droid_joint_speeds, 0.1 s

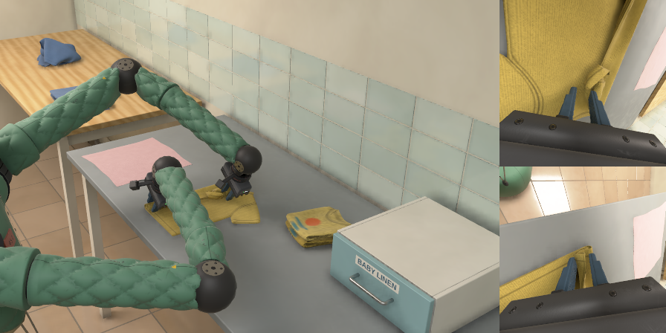R joints 83 17 -84 113 93 -62 77, 559 249 31, -17 54 -82, -24 79 57, 25. L joints 114 30 -125 94 99 -100 72, 805 254 31, -17 54 -82, -25 79 57, 24. Torso joints 464. Base. Camera 364 -1455 1020, 26 85 -45, 96 -29 1

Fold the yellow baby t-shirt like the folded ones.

[0.06, -0.03, -0.02, -0.01, 0.01, -0.09, 0.04, 0.75, 0.00, 0.06, 0.05, 0.03, 0.01, 0.06, -0.01, 0.77, 0.000, 0.000, 0.000, 0.00]
